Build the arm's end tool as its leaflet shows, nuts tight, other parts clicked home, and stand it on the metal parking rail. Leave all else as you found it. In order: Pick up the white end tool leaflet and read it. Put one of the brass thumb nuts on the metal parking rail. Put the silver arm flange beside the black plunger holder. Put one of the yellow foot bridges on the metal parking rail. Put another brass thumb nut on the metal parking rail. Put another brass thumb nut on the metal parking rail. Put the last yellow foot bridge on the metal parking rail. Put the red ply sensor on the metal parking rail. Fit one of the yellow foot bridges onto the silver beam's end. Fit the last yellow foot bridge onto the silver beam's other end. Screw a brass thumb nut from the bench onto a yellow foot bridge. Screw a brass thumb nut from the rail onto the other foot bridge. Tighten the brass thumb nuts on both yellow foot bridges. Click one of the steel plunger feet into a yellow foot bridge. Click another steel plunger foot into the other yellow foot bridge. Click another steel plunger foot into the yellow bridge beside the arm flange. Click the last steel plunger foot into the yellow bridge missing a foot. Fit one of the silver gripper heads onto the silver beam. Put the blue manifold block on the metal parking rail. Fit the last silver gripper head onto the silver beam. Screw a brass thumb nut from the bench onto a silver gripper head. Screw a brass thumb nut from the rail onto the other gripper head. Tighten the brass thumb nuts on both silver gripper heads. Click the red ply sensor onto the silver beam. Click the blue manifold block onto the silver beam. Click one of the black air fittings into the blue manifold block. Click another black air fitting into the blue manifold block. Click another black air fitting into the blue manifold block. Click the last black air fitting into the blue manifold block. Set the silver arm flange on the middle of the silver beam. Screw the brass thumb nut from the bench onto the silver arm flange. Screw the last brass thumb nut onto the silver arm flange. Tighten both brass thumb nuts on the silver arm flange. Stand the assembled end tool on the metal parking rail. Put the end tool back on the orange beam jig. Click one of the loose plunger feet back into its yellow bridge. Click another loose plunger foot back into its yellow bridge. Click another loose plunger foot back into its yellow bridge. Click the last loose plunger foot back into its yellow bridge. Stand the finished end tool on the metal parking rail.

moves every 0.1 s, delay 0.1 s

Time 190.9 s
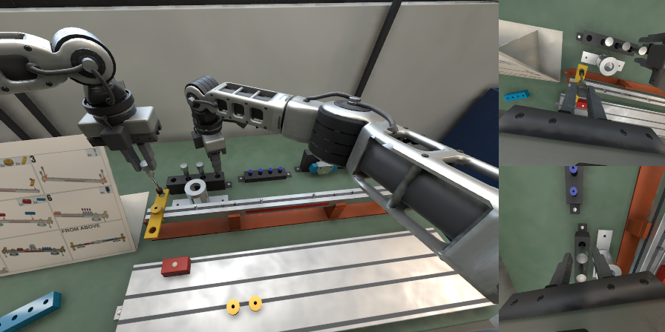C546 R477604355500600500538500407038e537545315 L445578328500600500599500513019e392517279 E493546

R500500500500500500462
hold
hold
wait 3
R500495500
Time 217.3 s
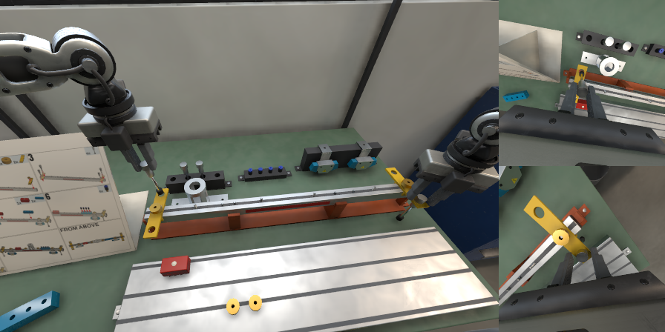C546 R607602323500600501592500461033e630533256 L445579327500600501599500513019e392518279 E493546

L499507500
L500506500
hold
L500501500
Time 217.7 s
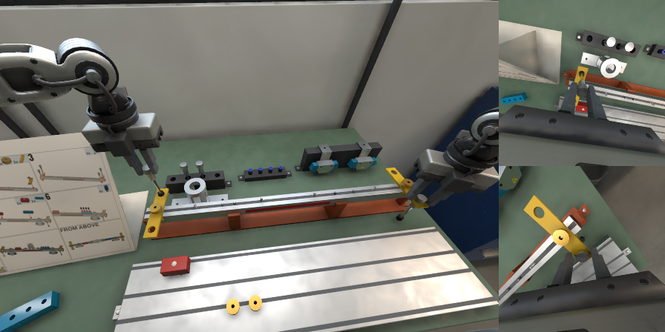C546 R607602323500600501592500461033e630533256 L445581327500600502599500513019e391520279 E493546

hold
hold
L500505499
L500511499
L500520500
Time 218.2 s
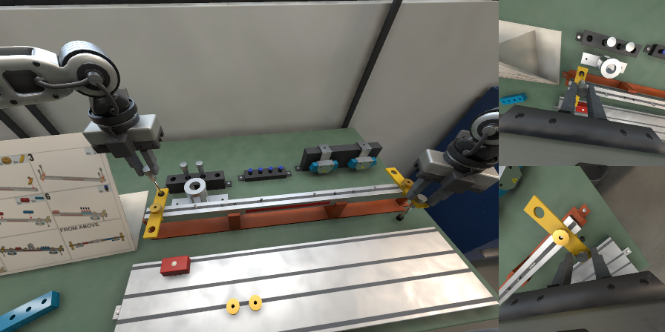C546 R607602323500600501592500461033e630533256 L445582327500600502599500513019e391520279 E493546

L500526500
L500527500
L500523500
L500518500
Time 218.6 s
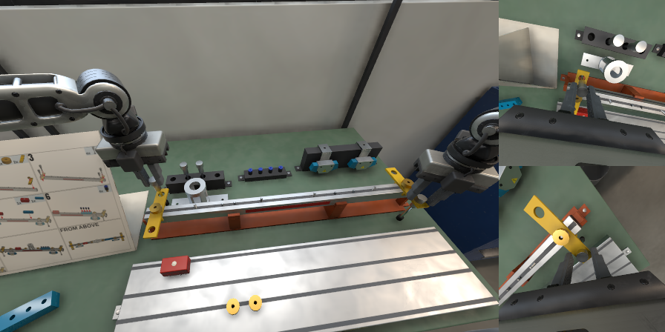C546 R607602323500600501592500461033e630533256 L445592327500600501599500513019e392524280 E493546

L500515500
L500514499e503502503
L500513500e503501503
L501511500e502503502
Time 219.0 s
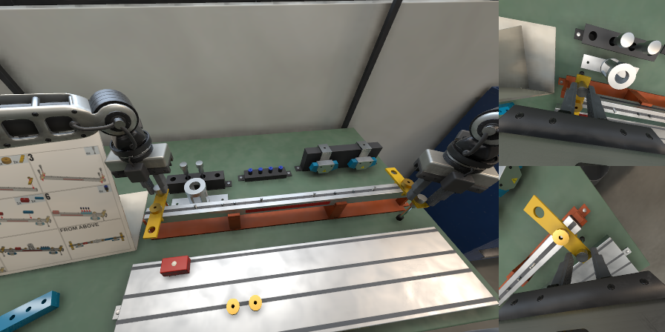C546 R607602323500600501592500461033e630533256 L445600327500600501599500513019e392527281 E493546

L500510500e500506501
L500506500
L500505499
hold
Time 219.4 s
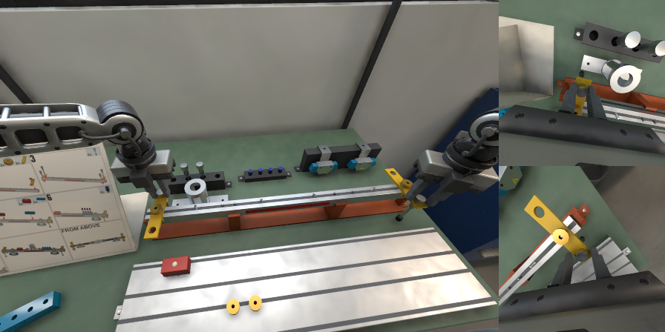C546 R607603323500600501592500461033e630533256 L445604328500600502599500513019e392529282 E493546

L500505499
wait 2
L501504499
L501502499
L501500499
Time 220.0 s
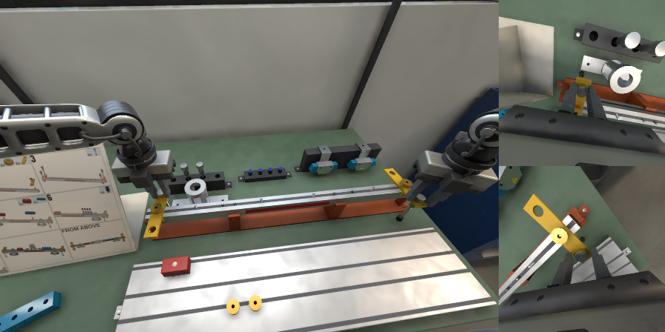C546 R607603323500600501592500461033e630533256 L445604328500600502599500513019e392529282 E493546

L500499499
L500499499
hold
L501498500
hold
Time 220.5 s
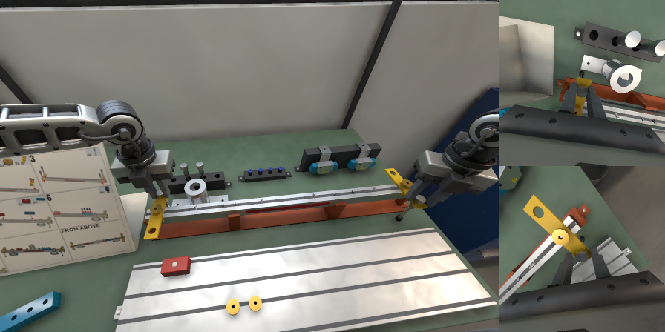C546 R607603323500600501592500461033e630533256 L445604327500600501599500513019e392529282 E493546

hold
hold
L500499500500500500514
hold
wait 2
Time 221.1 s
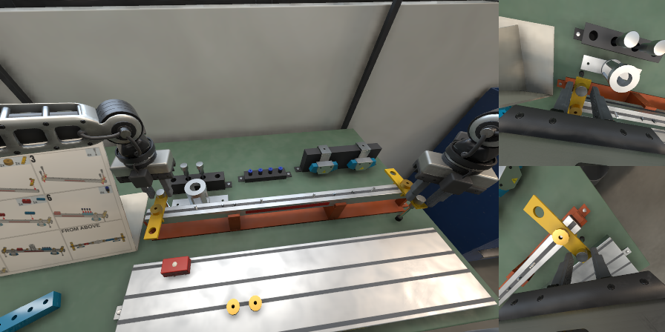C546 R607603323500600501592500461033e630533256 L445603327500600502599500513033e392529282 E493546

L500499500
L500496500
L500489500
L501482501
L503477507
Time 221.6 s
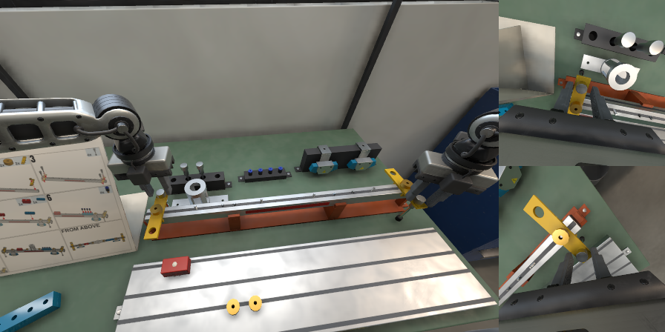C546 R607603323500600501592500461033e630533256 L445601327500600501599500513033e392528281 E493546

L506475515
L509479526499500500505
L513486537
L515496541
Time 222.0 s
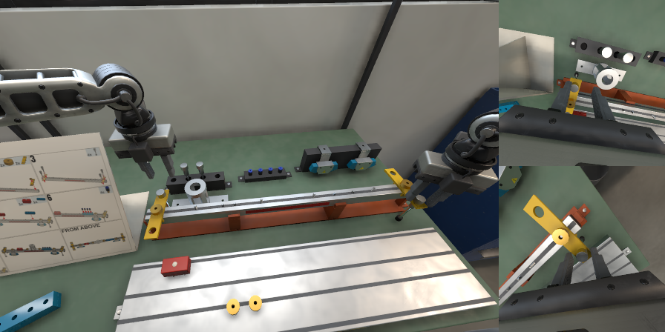C546 R607603323500600501592500461033e630533256 L448590336500600501599500513038e396525285 E493546

L515507538
L511513530500500500500
L507514519
L503511509
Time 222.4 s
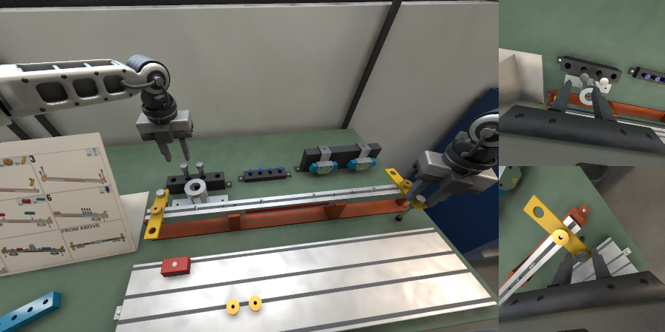C546 R607603323500600501592500461033e630533256 L454593350500600500599500513038e408527294 E493546

L501505504
hold
hold
hold
L499504499
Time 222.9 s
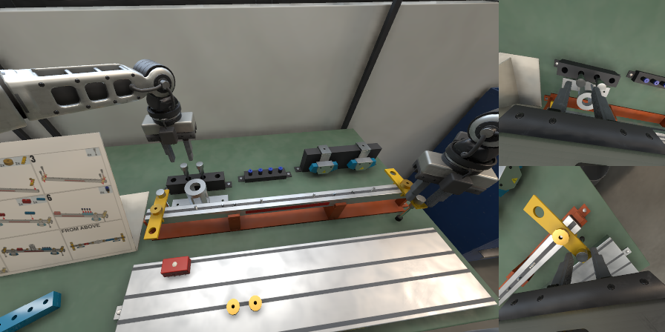C546 R607603323500600501592500461033e630533256 L454595352500600500599500513038e411529296 E493546

L499508499
L500513500
L500516500
L500516500
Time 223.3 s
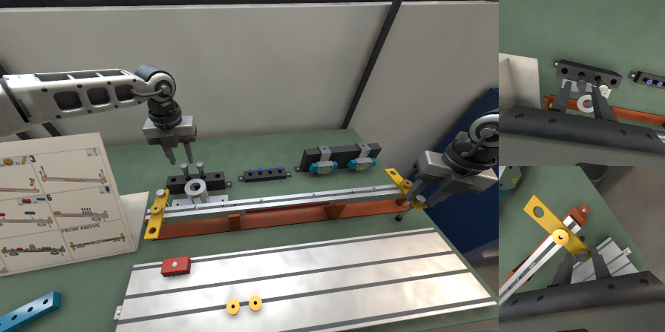C546 R607603323500600501592500461033e630533256 L454598352500600500599500513038e410530296 E493546

Re500501500 L499513500e502503501
L500508500
L500504500
hold
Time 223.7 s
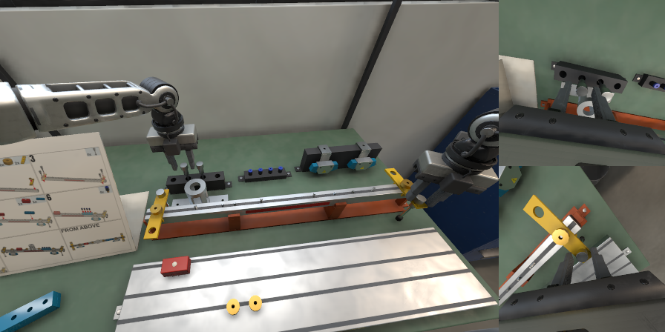C546 R607603323500600500592500461033e630533256 L454603352500600500599500513038e411532296 E493546

hold
L500500500500500500462
hold
hold
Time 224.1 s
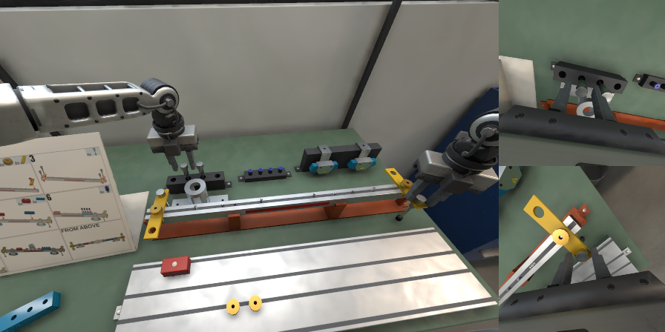C546 R607603323500600501592500461033e630533256 L454604352500600500599500513036e411532296 E493546

hold
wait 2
R500496500 L500494500
R500490500 L500487500
R498481501 L500476500
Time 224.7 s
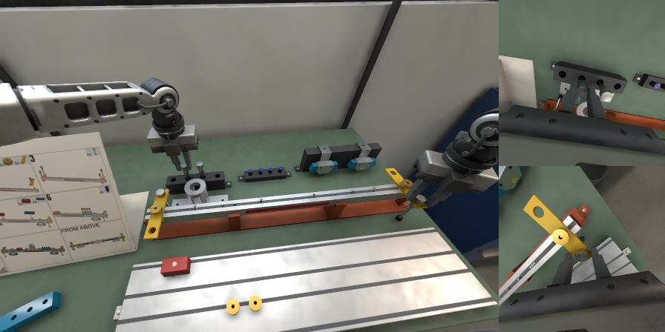C546 R607602323500600500592500461033e630533256 L454603352500600500599500513019e411532296 E493546

R493475501500500500505 L500468499
R481473504 L499461498
R467476507 L499458494
R453485510 L498457484499500500500
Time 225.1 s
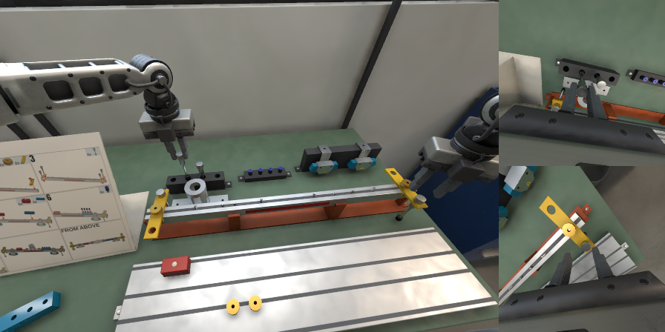C546 R603593324500600501592500461038e630532257 L454590351500600501599500513019e410526295 E493546

R444493512 L497459473
R440498513 L495469459
R438500514 L493480448e470486472
R438500514e474511549 L492491440e468490468
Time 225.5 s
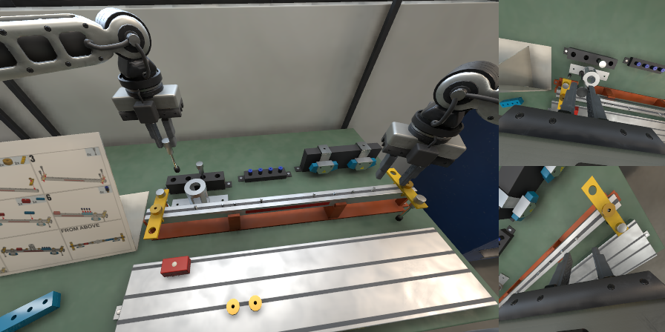C546 R580588329500600501592500461038e625536272 L453574340500600501599500512019e402517289 E493546

R439500513e468507549 L492499437
R439500513 L493507440
R438501513 L494512447
R438500514 L496515463
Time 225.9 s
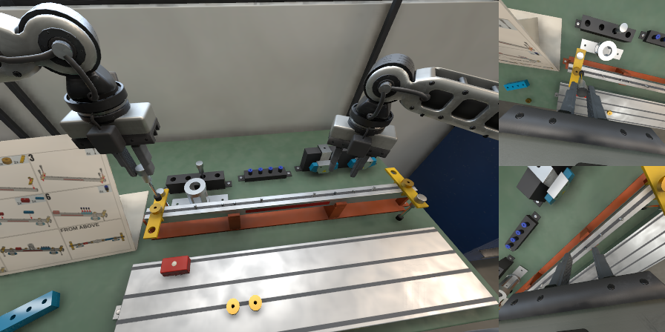C546 R554588334500600500592500461038e613540293 L450572315500600501599500512019e389515275 E493546

R438500513 L497515479
R439500513 L499510491
R439500513
R438500513
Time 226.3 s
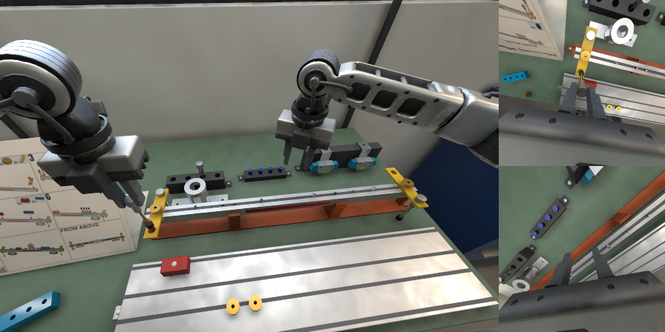C546 R527588340501600500592500461038e592542309 L448577304500600500599500513019e385518270 E493546

R438500514 L500500500
R438500514500500500500
R439500514
R439500514
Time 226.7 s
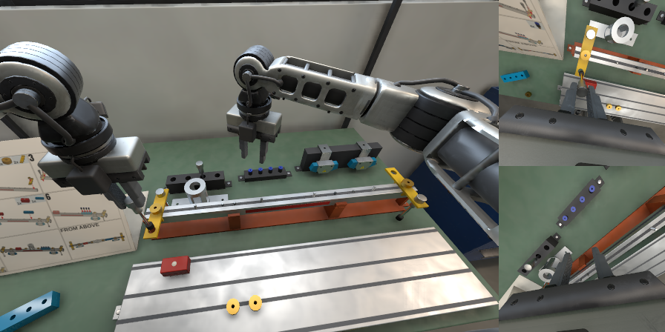C546 R504588345501600500592499461038e566541318 L448577304500600500599500513019e385518270 E493546

R440501513
R445506512
R453511511
R467514509
